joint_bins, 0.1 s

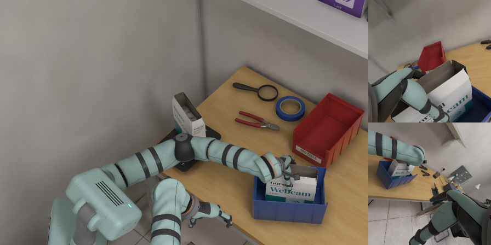R joints 157 44 -90 101 -109 101 -122, 466 41 331, 0 0 -100, 100 0 0, 81, tips 13 -10 103, 18 89 104, 3 89 105. L joints 97 51 -55 69 84 -121 152, 744 285 163, 32 -10 -94, -29 -96 0, 80, tips 13 7 104, 18 -85 105, 4 -85 105. Torso joints 105. Camera 445 -734 1674, -2 65 -76, 100 -6 -7

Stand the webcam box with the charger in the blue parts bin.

128 128 128 128 128 128 128 255 128 128 128 128 128 128 128 128 128 133 128 130 126 132 122 128 253 128 128 128 128 128 128 128 128 128 128
